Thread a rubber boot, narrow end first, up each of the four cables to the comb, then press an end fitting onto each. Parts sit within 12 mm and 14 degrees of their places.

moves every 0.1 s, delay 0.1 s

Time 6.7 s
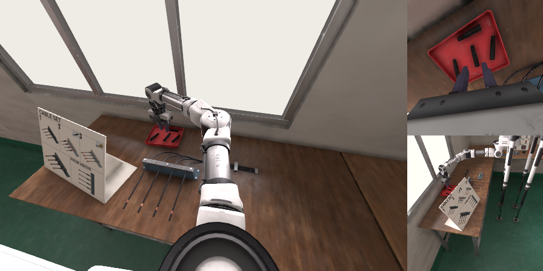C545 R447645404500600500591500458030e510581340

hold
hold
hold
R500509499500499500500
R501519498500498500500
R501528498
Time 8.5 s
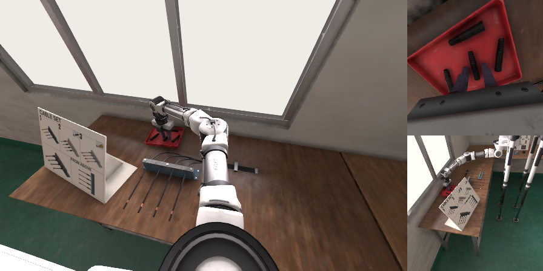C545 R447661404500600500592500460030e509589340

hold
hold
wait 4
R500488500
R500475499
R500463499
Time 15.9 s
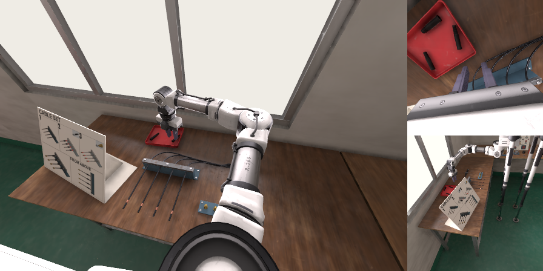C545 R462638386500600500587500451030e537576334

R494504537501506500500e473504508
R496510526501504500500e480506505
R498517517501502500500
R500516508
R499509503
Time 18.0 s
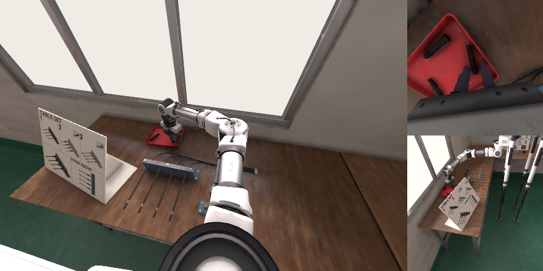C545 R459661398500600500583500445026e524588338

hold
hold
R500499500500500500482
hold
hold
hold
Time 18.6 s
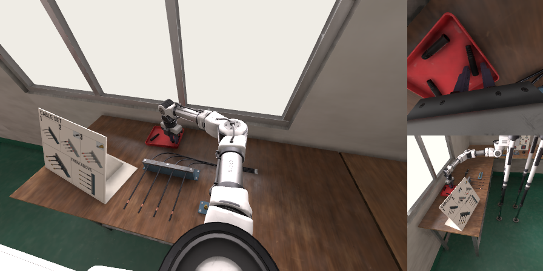C545 R459662398500600500583500445024e524588338

hold
hold
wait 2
R500487500
R499473499
R499459499e505477500
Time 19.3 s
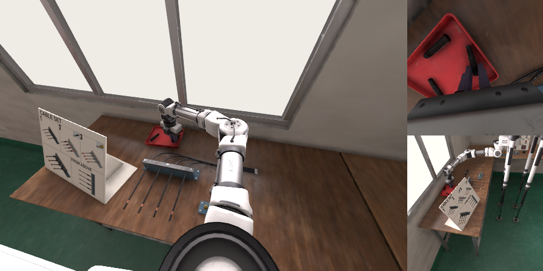C545 R459659398500600500583500445014e525588338

R501456496
R504460486500499500500
R507469474500498500500
R509484461500497500500
R508494452499496500500e533492488
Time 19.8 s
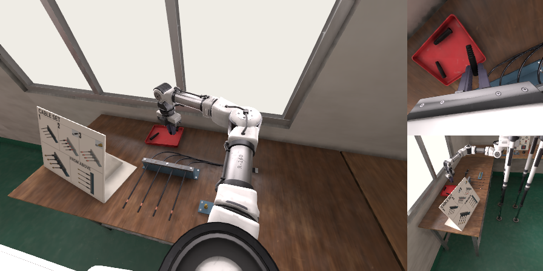C545 R461638391500600501584501446014e531575336

R504501443499495500500e530494488
R499501438499495500500e525495489
R492502437499495500500e515498493
R484500440500495500500e506497497
R477500441500495500500e495497502
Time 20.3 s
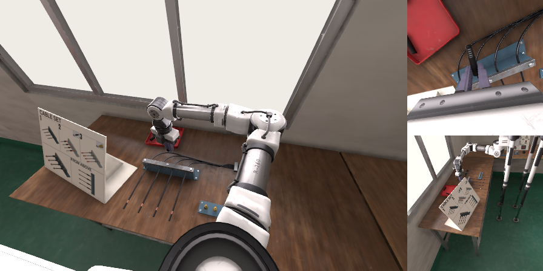C545 R460639362500600501588501453014e545574331

R474500441500495500500e486498506
R471500441499495500500e480498509
R469502441499494500500e473500511
R470503442500494500500e468501511
R471501443500495500500e464499511
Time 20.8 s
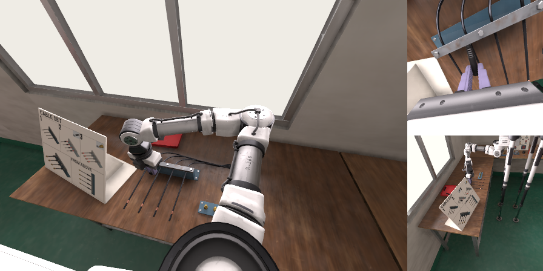C545 R446639332500600502592500462014e538572334

R472499442500495500500e459499511
R472499443500495500500e455499511
R472500443500495500500e450500509
R473502443500495500500e445501506
R474502445500495500500e444502503
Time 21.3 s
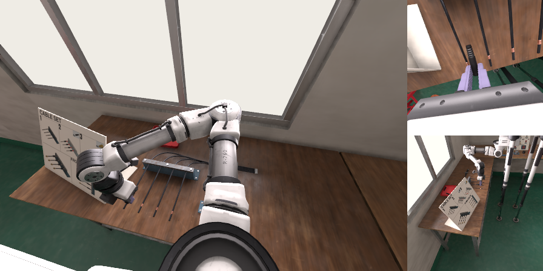C545 R432639304501600503595500470014e516571339

R476502451500496500500e447502500
R482507462499497500500e459504498
R488512474499498500500
R495519487
R498522497
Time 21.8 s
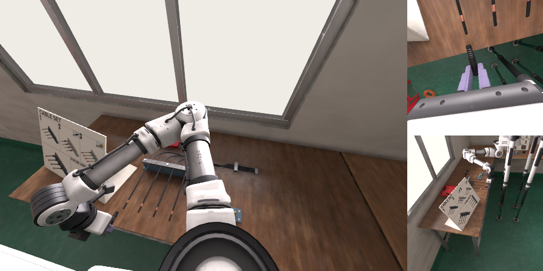C545 R422643284501600503597500476014e492573339

R501517504
R501508507
R502502506
R501501504
hold
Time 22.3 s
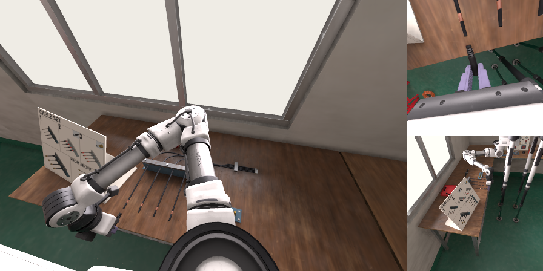C545 R423649285501600502597500475014e492577340

R500500501
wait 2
R500500501
R501501503
R501501505
R501500506
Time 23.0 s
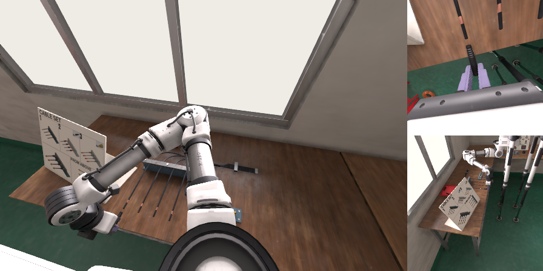C545 R423649287501600502597500476014e493577340

R501500506
R502500505
R502500506
R501500506
R501500507
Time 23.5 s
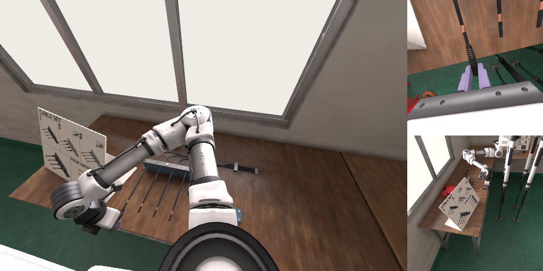C545 R424649290501600502597500476014e496577340

R501500506
R501499505
hold
R500500501
hold
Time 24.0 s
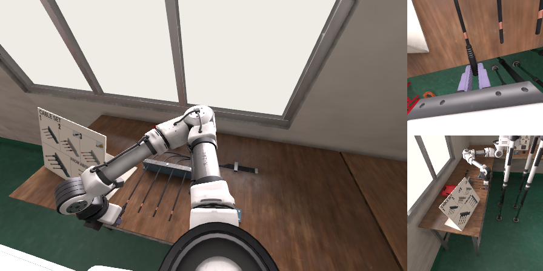C545 R424649292501600502597500476014e498577340

hold
R502500509e506496500
R504500518
R506500526
R508501530501499500500
R509500537
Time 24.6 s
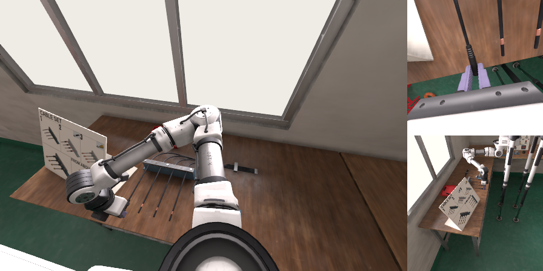C545 R426650299501600502597500476014e503577340

R510500543e527496498
R510500546e529495498
R510500546e524497497
R509499545e520497497
R509500542e517499497
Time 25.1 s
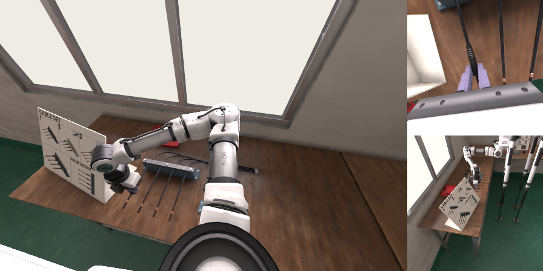C545 R431649321501600503597500476014e516574339

R507498534e513499498
R506499525e509499498
R504500517
R503500512501500500500
R501499506
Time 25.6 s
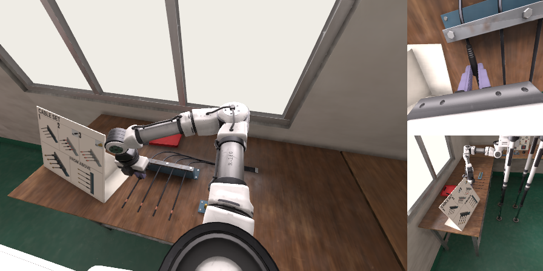C545 R434647335501600503597500476014e523573338

R500500502
hold
R500500500
hold
R500500500500500500516
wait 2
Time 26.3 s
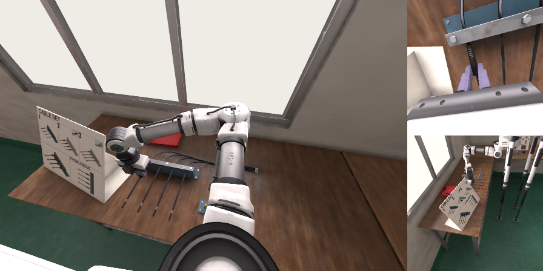C545 R434647336501600504597500476015e523573338

hold
hold
hold
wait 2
R500488500
R501477501
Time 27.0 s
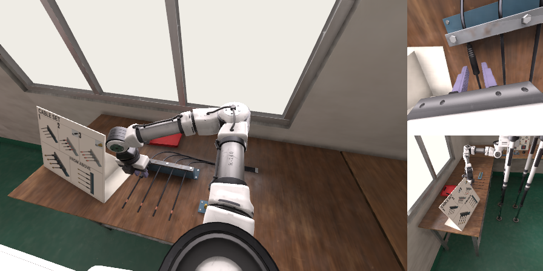C545 R434647336501600504597500476030e523573338

R505471504500501500500
R511475508
R520485514499503500500e521490493
R527496520499504500500e526495492
R531502528499506500500e529501491
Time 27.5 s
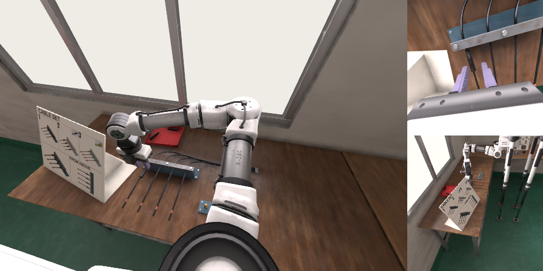C545 R440636340501600503596500474030e528567336

R528504534499507500500e524504493
R517504541499507500500e510505497
R502501546500507500500e493503503
R488501551500507500500e476505509
R478499554500507500500e464505512
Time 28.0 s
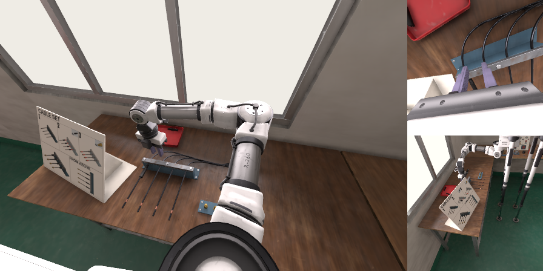C545 R448637360500600502593500462030e536569334

R475500556500507500500e458507512
R474499556500507500500e455507510
R474498557500507501500e451507508
R474498556500507501500e445507506
R477500550500507500500
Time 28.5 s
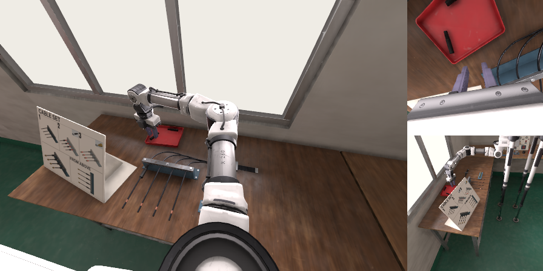C545 R436637388500600500587500451030e515572340

R481502541501505500500
R486510528501503500500
R491517517501502500500
R494518508
R497513503501501500500
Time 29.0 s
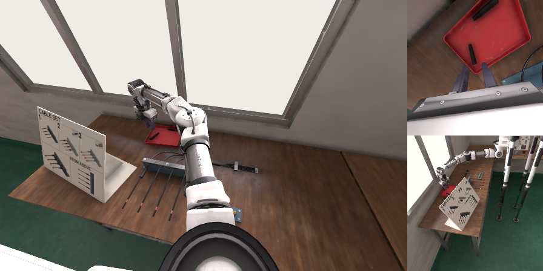C545 R429642404500600499584499445030e492578339

R499506501
hold
R500501500
hold
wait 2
R500510501500500500496
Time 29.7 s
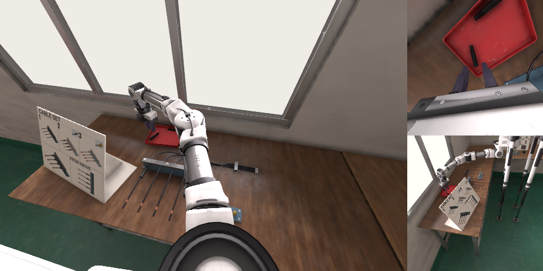C545 R429644405500600500583500445030e491580339

R500520501
R500529501500499501500
R500529502500499501506e498512498
R500526502
R499520501
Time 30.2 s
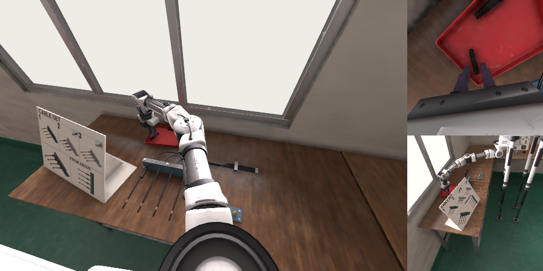C545 R429656405499600500584500445026e490585339

R500514499
R500509499
hold
R500501500
R500501500501500500482
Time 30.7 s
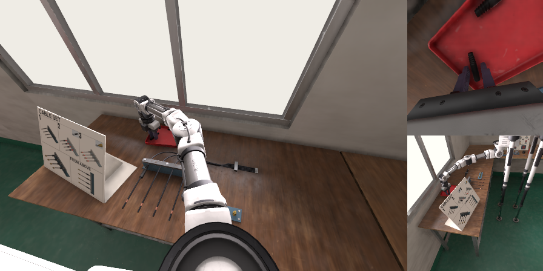C545 R429661405499600500584500445026e488589339

hold
R500501500500500500500
hold
hold
hold
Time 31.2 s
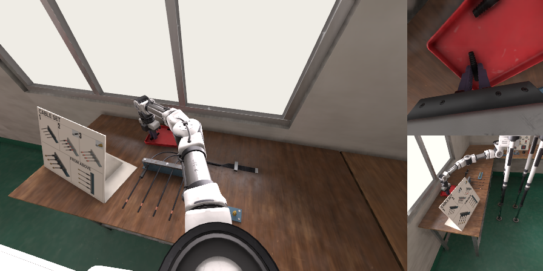C545 R429661405499600500584501445014e489589339

R500489501
R500476501
R500462501
R501457499
R505459491499499499500
R510466479e530475503
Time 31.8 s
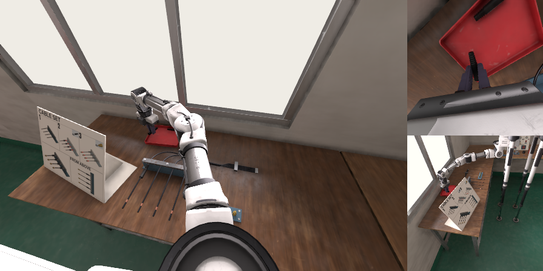C545 R429650405499600500584501445014e491582339

R515479467499498498500e543478502
R520490458499497498500e547485501
R521498450499496498500e549491498
R524501445498496498500e549493495
R525499443498496498500e546491493
